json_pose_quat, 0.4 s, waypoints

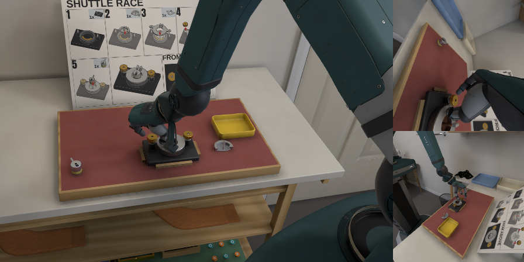R 612 42 78, 23 -34 -91, 83 56 0, 23, tips 16 21 124, 15 73 125, 6 44 69. Base. Camera -46 398 689, 63 -47 -62, -53 -84 9
{"arm": {"position": [0.612, 0.042, 0.078], "rotation": [0.188, 0.458, 0.863, -0.100], "gripper": 0.023, "thumb": [0.016, 0.021, 0.124], "index": [0.015, 0.073, 0.125], "middle": [0.006, 0.044, 0.069]}, "base": [0.000, 0.000, 0.000]}

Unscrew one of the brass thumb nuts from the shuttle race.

{"arm": {"position": [0.614, 0.041, 0.078], "rotation": [0.099, 0.560, 0.820, -0.063], "gripper": 0.020, "thumb": [0.015, 0.022, 0.125], "index": [0.015, 0.072, 0.125], "middle": [0.006, 0.043, 0.074]}}
